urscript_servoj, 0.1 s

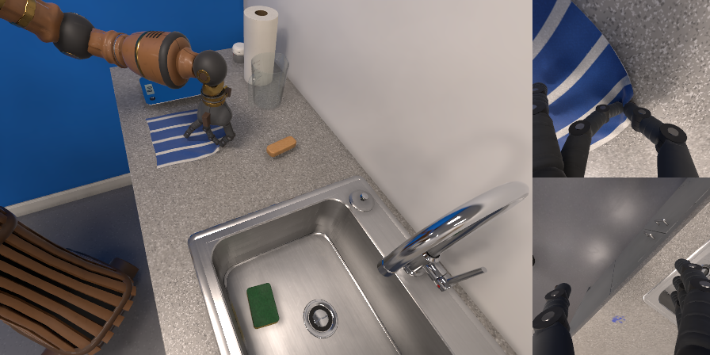R joints 54 0 62 0 -115 -90, 699 -238 1136, 0 0 -100, 0 100 0, 126, tips 0 -75 145, 23 74 147, 0 74 147, -23 74 147. L joints 5 40 87 -140 93 -4, 468 499 928, 0 0 -100, 100 -2 0, 0, tips 0 12 145, 23 -92 138, 0 -4 147, -23 -93 137. Torso joints 928. Camera 766 7 1507, -16 58 -80, 93 35 6
servoj([0.9342, 0.0014, 1.0768, 0.0002, -2.0105, -1.5714]) # right
rq_move(0) # right
set_thumb([0.000, -0.075, 0.145]) # right
set_index([0.023, 0.074, 0.147]) # right
set_middle([0.000, 0.074, 0.147]) # right
set_ring([-0.023, 0.074, 0.147]) # right
servoj([0.0942, 0.6949, 1.5111, -2.4513, 1.6220, -0.0617]) # left
rq_move(255) # left
set_thumb([0.000, 0.012, 0.145]) # left
set_index([0.023, -0.092, 0.138]) # left
set_middle([0.000, -0.004, 0.147]) # left
set_ring([-0.023, -0.093, 0.137]) # left
set_torso([0.928])

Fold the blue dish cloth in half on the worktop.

servoj([0.9353, -0.0009, 1.0746, -0.0020, -2.0099, -1.5713]) # right
servoj([0.0954, 0.6923, 1.5036, -2.4529, 1.6214, -0.0651]) # left
set_thumb([0.000, -0.021, 0.124]) # left
set_index([0.023, -0.086, 0.142]) # left
set_middle([0.000, 0.040, 0.109]) # left
set_ring([-0.023, -0.086, 0.141]) # left
